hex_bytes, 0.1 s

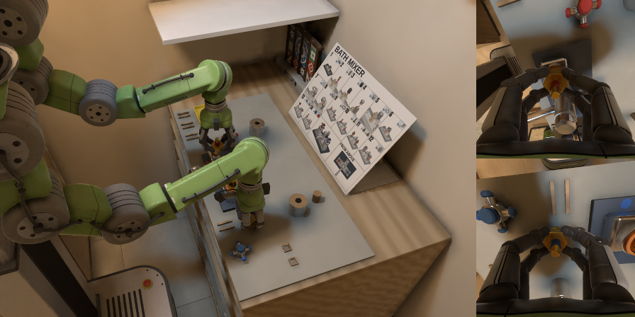R 28 864 598, 0 100 0, -26 0 97, 15, tips 19 -15 146, 18 16 146, -18 15 146, -18 -16 146. L -65 806 834, 0 100 0, 100 0 7, 16, tips 19 15 145, 18 -17 146, -18 -16 145, -18 17 146. Base. Camera 896, 0 72 69, 100 0 0

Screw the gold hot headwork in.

800800800800800800FEE800800800800800800800800800800800800800800800801800912F8980084081380079E8218007AB81B800861820800800800
